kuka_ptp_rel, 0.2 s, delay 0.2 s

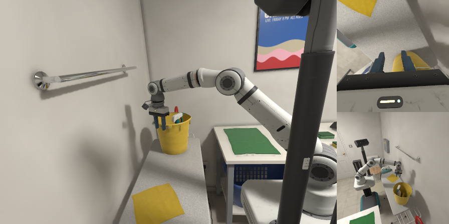R joints -63 41 60 0 79 -85, 358 591 1144, 1 1 -100, 53 85 1, 40. Torso joints 548. Camera -470 416 1492, 94 14 -30, 12 -99 -9

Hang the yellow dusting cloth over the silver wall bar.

PTP_REL {A1 -3.55, A2 1.33, A3 2.74, A4 0.11, A5 -4.20, A6 1.37}
